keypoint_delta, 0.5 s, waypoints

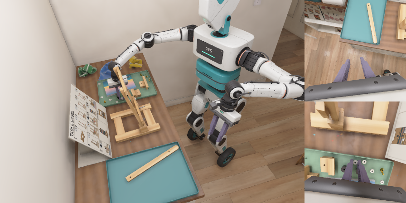R -304 1005 1117, 0 100 0, -97 0 -25, 17. L 226 835 616, -21 97 -15, -55 0 83, 42. Base. Camera 1042, -6 69 72, 100 9 0

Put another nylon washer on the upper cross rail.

R568391517445500462456488500 L500500500 B500500500
